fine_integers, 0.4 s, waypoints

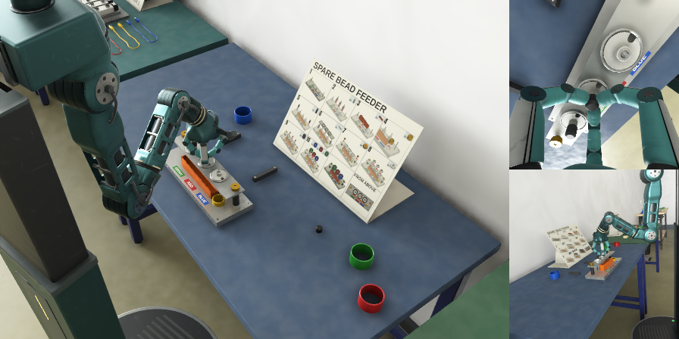R 399 35 90, 0 0 -100, -96 28 0, 13, tips 0 -16 135, 11 6 135, -13 8 135. Base. Camera -346 -779 1078, 55 47 -69, 64 -77 -1
39875,3471,9029,18899,-25088,-8,1273,0,-1641,13502,1082,625,13527,-1307,755,13491,0,0,0

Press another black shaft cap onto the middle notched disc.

39917,3394,8980,18877,-25056,-27,1418,0,-1799,13505,1181,624,13527,-1408,755,13489,-7,0,-5
